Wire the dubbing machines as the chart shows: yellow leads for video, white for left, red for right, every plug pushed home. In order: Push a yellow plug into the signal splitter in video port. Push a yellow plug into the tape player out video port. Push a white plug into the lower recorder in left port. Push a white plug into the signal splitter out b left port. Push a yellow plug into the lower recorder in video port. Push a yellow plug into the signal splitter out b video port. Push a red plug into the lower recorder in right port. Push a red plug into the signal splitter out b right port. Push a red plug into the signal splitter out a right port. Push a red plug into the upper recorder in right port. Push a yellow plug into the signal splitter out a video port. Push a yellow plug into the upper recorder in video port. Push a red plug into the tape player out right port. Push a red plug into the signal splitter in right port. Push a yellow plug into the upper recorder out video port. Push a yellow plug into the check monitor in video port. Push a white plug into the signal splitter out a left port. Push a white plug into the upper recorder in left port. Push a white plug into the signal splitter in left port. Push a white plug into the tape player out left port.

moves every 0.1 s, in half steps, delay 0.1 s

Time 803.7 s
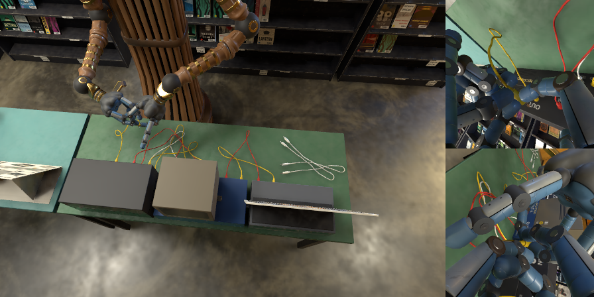C566 R393775409581540458479452415000t500516654i517500679m500476611r483500679e340737543 L395775402433567467567573512005t500513661i620500676m500488660r371500671e522712490

hold
hold
Rt500502498i492500499r509500498
Rt500502499
Ri491500498r509500497
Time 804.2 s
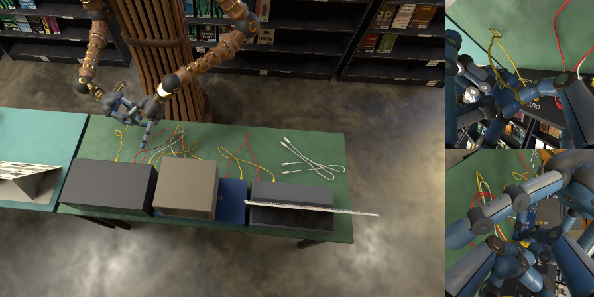C566 R393775409581540458479452415000t500517652i514500679m500476611r487500678e340737543 L395775402433567467567573512005t500513661i620500676m500488660r371500671e522712490

Rt500502499i491500496r509500496
Rt500502499i487499494r512500494
Rt500502500i486499493r512499494
Rt500502500i485499491r514499493
Ri484499490r515500491
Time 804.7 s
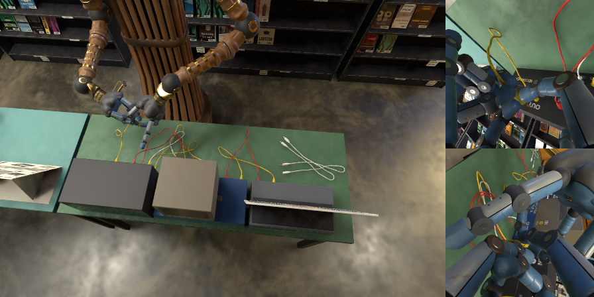C566 R393775409581540458479452415000t500516655i510500679m500476611r489500679e340737543 L395775402433567467567573512005t500513661i620500676m500488660r371500671e522712490

Rt500504495r516500490
Ri484500490r516501490
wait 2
Lt500497498m500505497
L499498502t500501500m500501500
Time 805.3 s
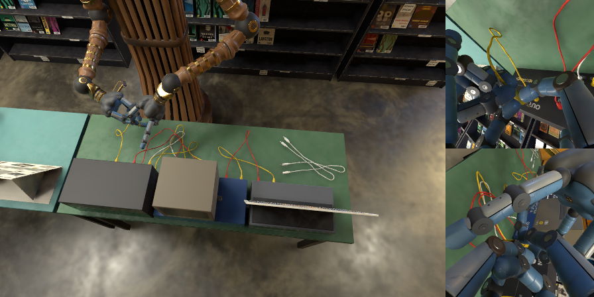C566 R393775409581540458479452415000t500517653i510500679m500476611r490500679e340737543 L395775402433567467567573512005t500513661i620500676m500488660r371500671e522712490

Lm500499500
Lt500501500m500498500
Lt500502499m500498499
Lt500503499m500497499
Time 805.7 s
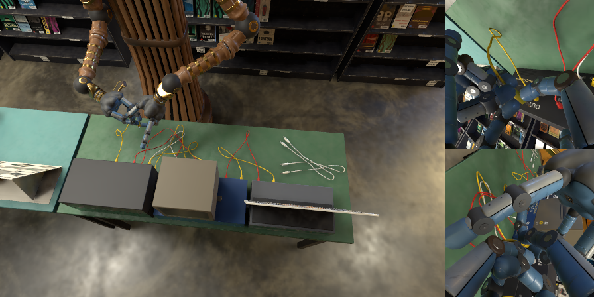C566 R393775409581540458479452415000t500517653i510500679m500476611r490500679e340737543 L395775402433567467567573512008t500514661i620500676m500487661r371500671e522712490

Lt500507501i511500494m500493501r493500495
Li514500491m500493502r489500491
Li512500492m500494502r490500492
Lt500502501i513500490r491500493
